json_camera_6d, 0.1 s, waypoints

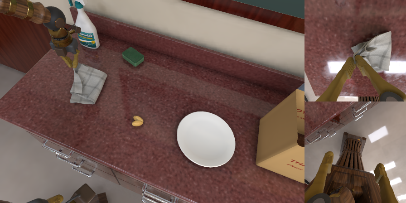R -172 243 346, -5 54 84, 39 79 -48, 100. L -332 -157 786, -6 53 85, 99 14 -2, 1. Camera 1574, 6 -53 -85
{"right": {"position": [-0.172, 0.243, 0.346], "rotation": [0.918, -0.306, 0.253, 0.393, 0.787, -0.476], "gripper": 0.100}, "left": {"position": [-0.332, -0.157, 0.786], "rotation": [0.129, -0.837, 0.532, 0.990, 0.142, -0.016], "gripper": 0.001}}

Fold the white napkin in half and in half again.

{"right": {"position": [-0.172, 0.243, 0.346], "rotation": [0.918, -0.306, 0.252, 0.393, 0.788, -0.475], "gripper": 0.100}, "left": {"position": [-0.332, -0.169, 0.835], "rotation": [0.217, -0.820, 0.529, 0.975, 0.212, -0.072], "gripper": 0.000}}
